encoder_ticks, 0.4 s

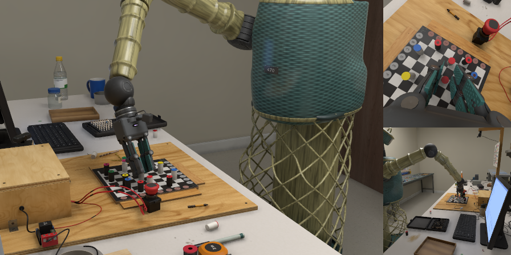R joints 117 10 27 82 2 -32 99, 872 11 55, 7 49 -87, 99 -13 0, 25. Torso joints 630. Camera 1755 967 562, -72 -63 -29, -66 75 1
3378,2159,2353,2983,2065,1683,3179,25,630

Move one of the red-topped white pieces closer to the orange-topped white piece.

3379,2158,2353,2983,2066,1683,3180,12,630
